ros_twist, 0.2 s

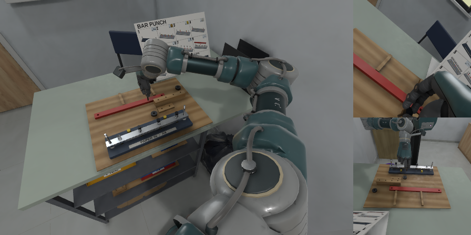R 517 -343 940, 0 0 -100, 94 -34 0, 6, tips 16 35 124, 24 55 125, 6 57 125, -10 43 56, -22 42 51. Base. Camera 104 -63 1349, 43 -48 -76, -75 -67 0

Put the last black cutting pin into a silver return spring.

twist: {linear: {x: -0.049, y: 0.218, z: 0.032}, angular: {x: 0.00, y: 0.00, z: 0.00}}
gripper: {position: 0.000}
thumb: {thumb_x: 0.000, thumb_y: 0.021, thumb_z: -0.011}
index: {index_x: -0.003, index_y: -0.012, index_z: -0.005}
middle: {middle_x: -0.001, middle_y: -0.012, middle_z: -0.003}
ring: {ring_x: 0.000, ring_y: 0.000, ring_z: 0.000}
little: {little_x: 0.000, little_y: 0.000, little_z: 0.000}
cmd_vel: {linear: {x: 0.000, y: 0.000}, angular: {z: 0.00}}
